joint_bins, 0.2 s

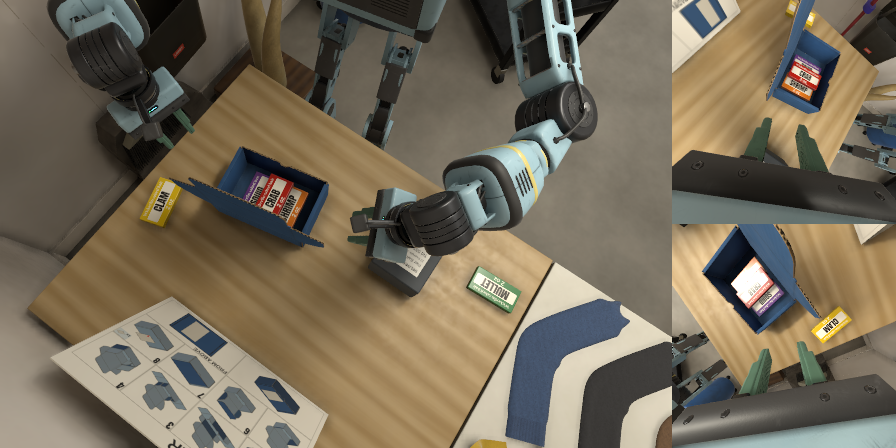R joints 93 30 -63 79 83 -102 -16, 556 -178 1046, -3 17 -98, 88 -46 -11, 36. L joints 88 36 -59 72 96 -88 -43, 582 193 1030, -1 -51 -86, -97 -20 13, 35. Torso joints 480. Base. Camera 803 209 1766, -27 -7 -96, -39 92 4

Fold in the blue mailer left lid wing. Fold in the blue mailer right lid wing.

135 115 127 95 128 127 83 88 126 118 131 104 133 128 97 80 128 128 128 128
